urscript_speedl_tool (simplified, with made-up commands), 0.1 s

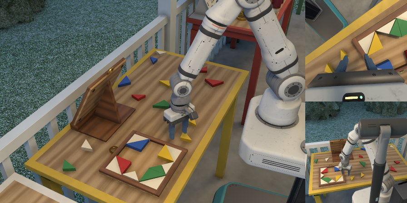R 91 882 979, 0 100 0, -82 -1 -57, 50. Base. Camera 960, 0 60 80, 100 1 0

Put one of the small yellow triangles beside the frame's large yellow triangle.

speedl(in_tool([-0.092, -0.144, 0.040, 0.00, -0.03, 0.49]), a=5)
rq_move(139)
set_base([0.000, 0.000, 0.00])
